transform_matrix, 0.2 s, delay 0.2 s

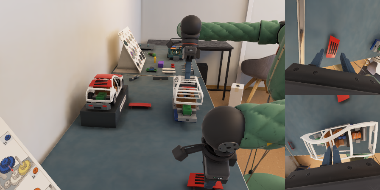R 544 325 1025, -5 25 -97, 21 -94 -26, 5. L 414 783 917, 10 -45 -89, 19 -87 46, 52. Camera 418 1312 1336, 29 -88 -38, -95 -32 1
right matrix: 0.977 0.210 -0.045 0.544 0.214 -0.943 0.254 0.325 0.011 -0.257 -0.966 1.025; gripper: 0.005
left matrix: 0.977 0.192 0.095 0.414 0.214 -0.869 -0.446 0.783 -0.003 0.456 -0.890 0.917; gripper: 0.052

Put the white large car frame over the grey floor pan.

right matrix: 0.977 0.210 -0.044 0.544 0.215 -0.946 0.245 0.326 0.010 -0.248 -0.969 1.013; gripper: 0.000
left matrix: 0.977 0.193 0.097 0.414 0.215 -0.869 -0.445 0.783 -0.002 0.456 -0.890 0.917
